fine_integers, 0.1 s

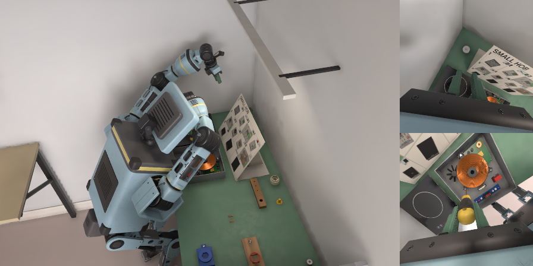R 393 93 232, 0 0 -100, -67 -75 0, 31. L 662 270 353, 29 -1 -96, 0 -100 1, 22. Base. Camera -68 -1159 1454, 28 67 -68, 89 -44 -8
39279,9259,23243,-29349,11179,-76,3107,66240,27034,35264,30938,38,4656,2205,0,0,0

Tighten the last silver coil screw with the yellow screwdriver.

39225,9191,23457,-30367,8084,66,2160,66268,27004,35253,30940,34,4654,2205,3,-26,-2
